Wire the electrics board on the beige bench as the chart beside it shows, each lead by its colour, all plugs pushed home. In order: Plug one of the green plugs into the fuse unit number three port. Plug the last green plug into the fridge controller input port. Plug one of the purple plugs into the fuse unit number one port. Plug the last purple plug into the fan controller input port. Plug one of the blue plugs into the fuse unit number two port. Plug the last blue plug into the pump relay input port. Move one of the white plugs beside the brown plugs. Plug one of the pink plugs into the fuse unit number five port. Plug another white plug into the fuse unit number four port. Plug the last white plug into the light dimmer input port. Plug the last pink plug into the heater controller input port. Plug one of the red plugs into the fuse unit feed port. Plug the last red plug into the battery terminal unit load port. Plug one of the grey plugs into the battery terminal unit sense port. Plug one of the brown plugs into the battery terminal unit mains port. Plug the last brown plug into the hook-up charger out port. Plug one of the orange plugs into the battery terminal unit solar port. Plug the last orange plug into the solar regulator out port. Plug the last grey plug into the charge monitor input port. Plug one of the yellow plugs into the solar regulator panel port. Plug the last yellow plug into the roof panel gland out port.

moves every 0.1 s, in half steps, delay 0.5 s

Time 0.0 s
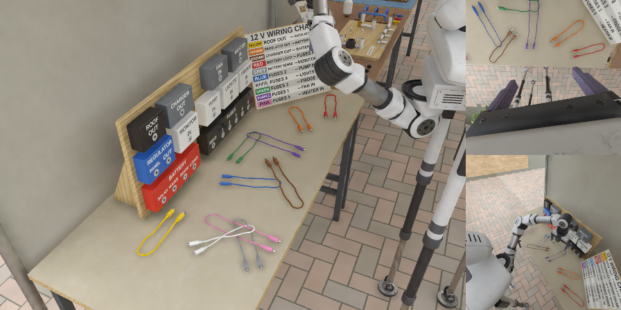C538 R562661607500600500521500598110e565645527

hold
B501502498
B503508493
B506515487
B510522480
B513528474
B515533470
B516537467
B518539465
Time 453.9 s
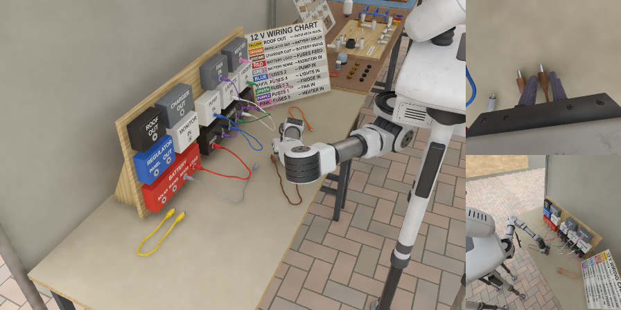C538 R537768579493590543599500516027e537687467

R500500500
hold
hold
hold
hold
hold
R500500500500500500473
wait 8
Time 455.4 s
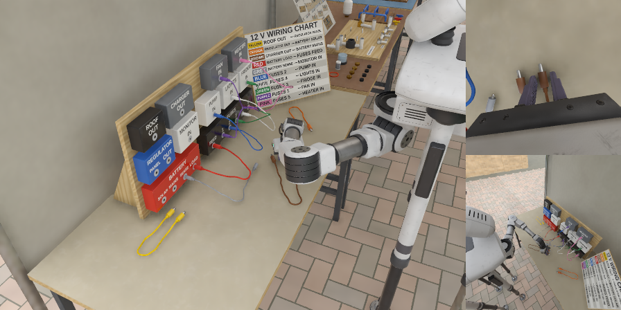C538 R537768579493590543599500516027e537687467

hold
R497486500499500498500
R496468498499498498500
R495448496497494500500
R495436496496492498500
R494430495496488498500
R492430489497486500500
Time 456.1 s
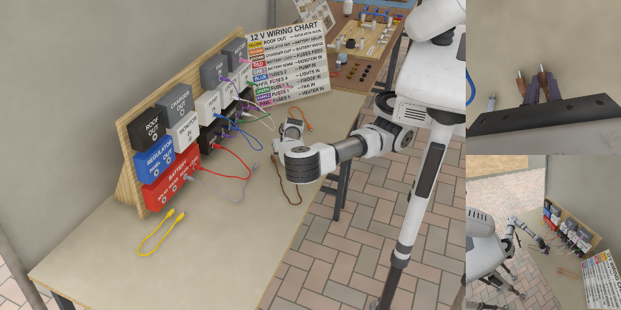C538 R536768579493590543599500516016e537687467

R490432483499484498500
R486434478499480498500
R484434475500480500500
R485434474500480500500e528490471
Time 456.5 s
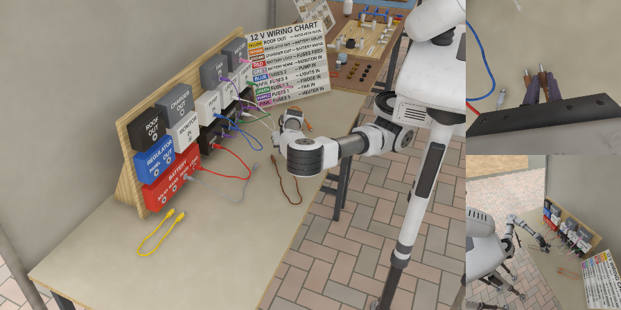C538 R536758578492591541598500520016e538679467

R485434474500480500500e521508472
R485434474500478500500
R486434475500478500500e522488483
R486434475500480500500e514506485
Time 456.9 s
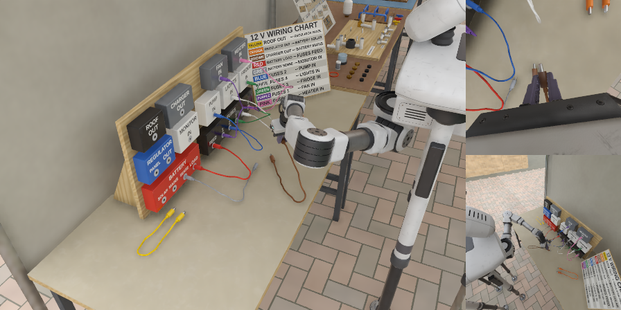C538 R533743575488591539595499532016e544669464

R485434476500480500500
R485432476501480502500
R490428483505482504500
R492428486508484507500
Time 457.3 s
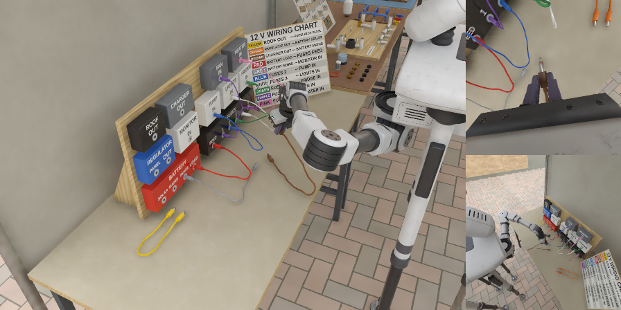C538 R530728569482591536589499546016e549667458

R492428489510486510500
R490428490513486510500
R490428493513486510500e514498489
R491428494511488512500e498512497
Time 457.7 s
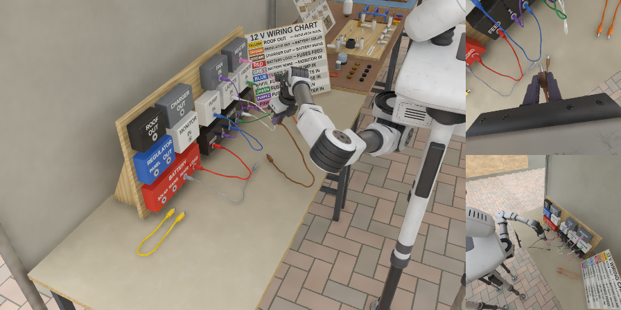C538 R527711563475591534579500561016e555664454

R492428493510488513500
R494426492511486512500
R496424491511486512500
R495426494510486513500
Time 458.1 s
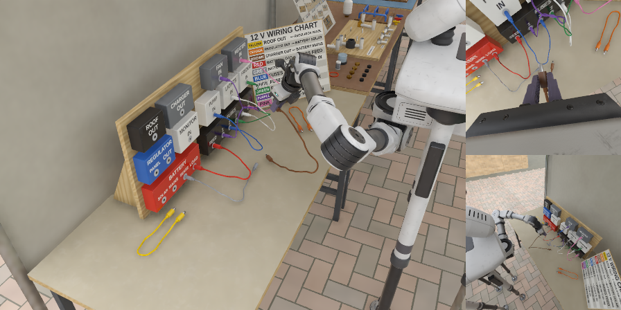C538 R525696561465586538572499569016e560661451

R494428492510486513500
R493428490510486513500e501492504
R493426488508486514500e488504507
R489426486508488514500
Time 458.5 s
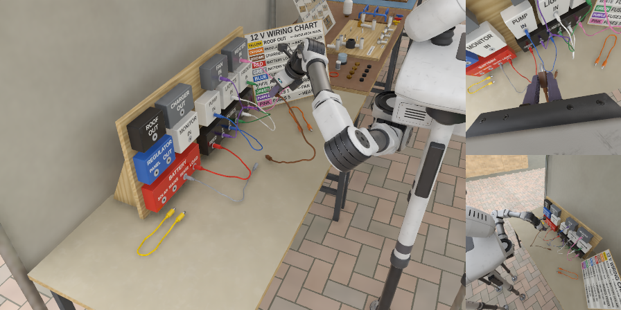C538 R523682559455580540566499575016e561661450

R487428482508488514500e502490503
R486428478508488514500e488500507
R484430475507490512500
R482432473507490512500
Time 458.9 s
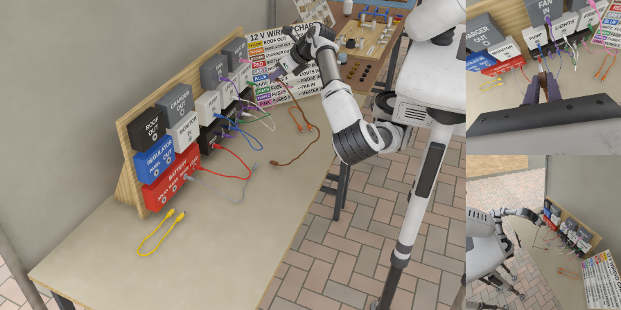C538 R522665557444572541558499581016e564657450

R482432473507490512500e504490505
R482432476505490514500e481500514
R479432478505490514500
R478432477507488512500e491492514
